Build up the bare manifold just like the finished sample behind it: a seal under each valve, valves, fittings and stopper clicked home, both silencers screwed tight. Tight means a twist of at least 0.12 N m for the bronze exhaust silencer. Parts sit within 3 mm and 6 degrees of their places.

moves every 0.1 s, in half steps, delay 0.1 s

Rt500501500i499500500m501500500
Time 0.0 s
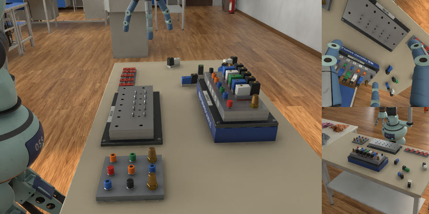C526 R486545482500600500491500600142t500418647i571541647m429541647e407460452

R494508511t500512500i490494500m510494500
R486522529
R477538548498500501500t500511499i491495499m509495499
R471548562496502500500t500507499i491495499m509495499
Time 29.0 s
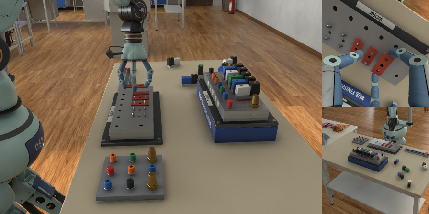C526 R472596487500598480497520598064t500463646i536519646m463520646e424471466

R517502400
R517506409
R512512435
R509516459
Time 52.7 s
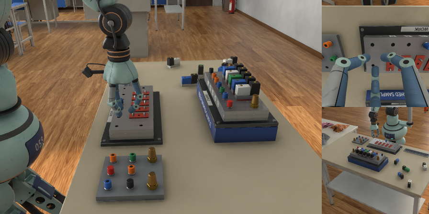C526 R468593437500600501547499588026t500479647i518511647m482510646e414463444

R520502397
R519502399
R520502397
R519504399
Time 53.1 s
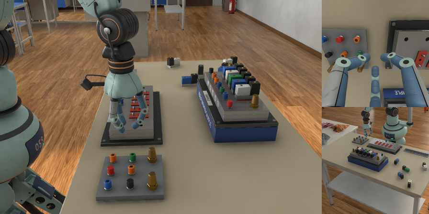C526 R473593415500600501547499588026t500479647i518511647m482510646e418465436

R519510404
R518518413
R512530439
R506536467
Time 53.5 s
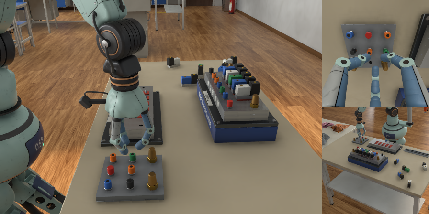C526 R477596395500600501547499588026t500479647i518511647m482510646e424470427

R504524488
R501508497
hold
hold
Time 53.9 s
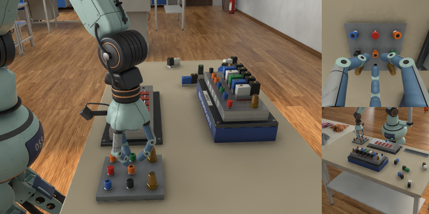C526 R477601392500600500547500588026t500479647i518511647m482510646e428474423

R500518500
R500536500
R501540497
R500534500
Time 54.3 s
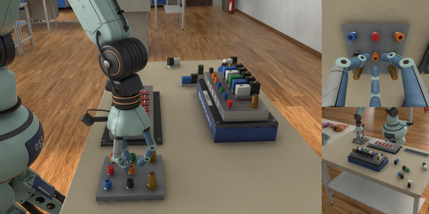C526 R477606392500600500547500588026t500479647i518511647m482510646e430475422

R500518500
hold
R500500500
hold
Rt500506500i496497500m504498501
hold
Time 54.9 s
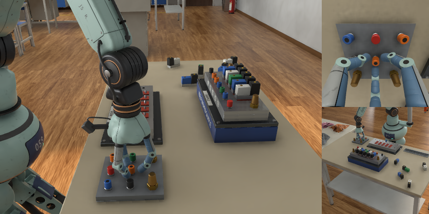C526 R477609392500600500547500588026t500479647i518511647m482510646e433478421

Rt500506500i496497500m504498500
Rt500506500i495498500m505497500
Rt500506500i495498500m505497500
Rt500504500i498499500m505497500
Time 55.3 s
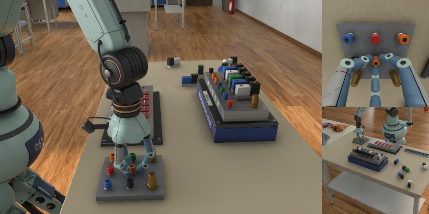C526 R477609392500600500547500588015t500486647i514508647m486508647e432478421

R500498500t500503499i498498499m502499499
R500482500t500508496i491494495m509495495
R501464502t500513493i485491491m514492491
R499444513t500511494
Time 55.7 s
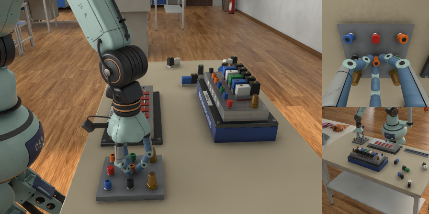C526 R477607392500600500547500588012t500488648i513508647m488507647e431477422

R495432530m513492492
R491436558i487492492
R486454581t500512494i485491491m514491491
R484472597t500513493i483490490m516491490
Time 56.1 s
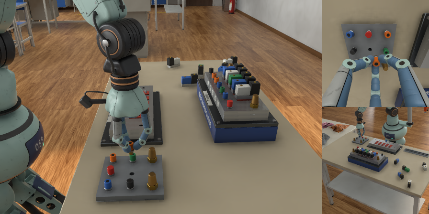C526 R476594399501600500547500588010t500489647i512508647m489507647e423469429

R483488602t500514492i482489489m517490489
R484496604
R484500604
R484500604
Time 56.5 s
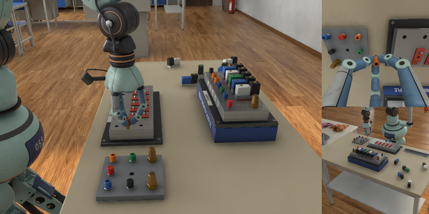C526 R472590421500600499547501588010t500489647i512508647m489507647e416464438

R484500604
R484502604
R485502606
R485500606
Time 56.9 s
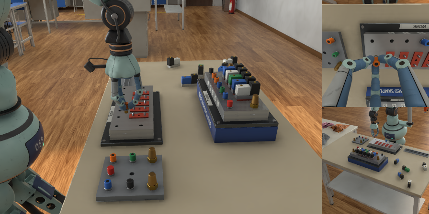C526 R469590444500600499547501588010t500489647i512508647m489507647e412462445

R484500604
R484502604
R483502606
R484504604
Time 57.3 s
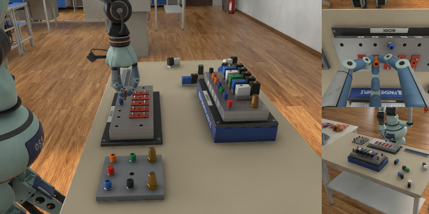C526 R465590467500600499547501588010t500489646i512508647m489507647e411462451

R485508601
R487514594
R488522583
R492532553
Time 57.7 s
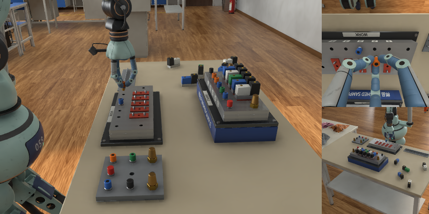C526 R462592489500600499547501588010t500489646i512508647m489507647e413464458

R497534525
R499522509t500512494i484490491m515491491
R501508502t500509495i487492492m513493492
hold
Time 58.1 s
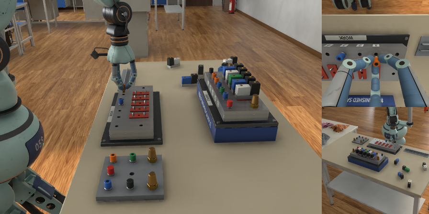C526 R460598496500600500547500588010t500489647i512508647m489507647e417467463

hold
R500502500t500510495
R498506501
R498510501
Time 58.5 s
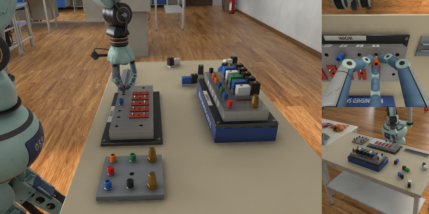C526 R460598496500600500547500588010t500488647i512507646m489507646e418467463

R500512500
R500512500
R500514500
R500514500
